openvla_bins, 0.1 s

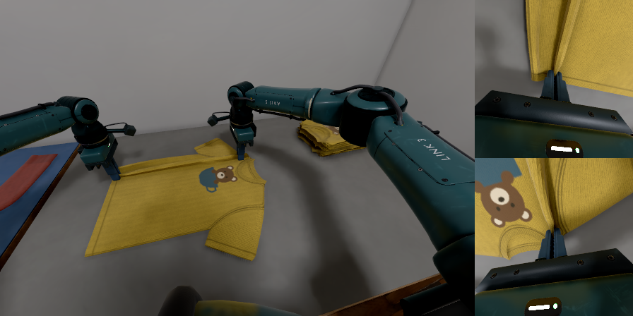R 10 -8 643, -1 78 63, -25 -61 75, 4. L -365 51 569, 1 77 64, 24 61 -75, 3. Base. Head -14 39. Camera 1194, 0 -78 -63

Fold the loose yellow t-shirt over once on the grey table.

128 123 124 130 127 128 1 128 123 124 129 128 128 0 128 128 128 128 128
